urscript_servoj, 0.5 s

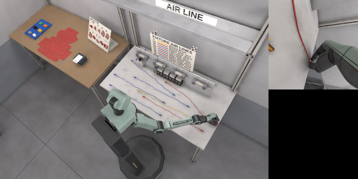R joints 34 24 73 1 -38 -56, 689 -431 18, 16 -69 -71, 99 13 9, 1, tips 18 41 149, 22 68 150, 8 54 76, -14 51 68. Torso joints 698. Base. Camera -129 -599 1925, 24 46 -86, 73 -67 -15
servoj([0.5909, 0.4218, 1.2747, 0.0177, -0.6572, -0.9734])
rq_move(254)
set_thumb([0.018, 0.041, 0.149])
set_index([0.022, 0.068, 0.150])
set_middle([0.008, 0.054, 0.076])
set_ring([-0.014, 0.051, 0.068])
set_torso([0.698])
set_base([0.000, 0.000, 0.0000])

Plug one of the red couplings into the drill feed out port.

servoj([0.5913, 0.4237, 1.3175, 0.0176, -0.7018, -0.9728])
rq_move(255)
set_thumb([0.020, 0.046, 0.148])
set_index([0.022, 0.063, 0.149])
set_middle([0.008, 0.052, 0.081])
set_ring([-0.014, 0.050, 0.072])
set_base([0.000, 0.000, -0.0001])
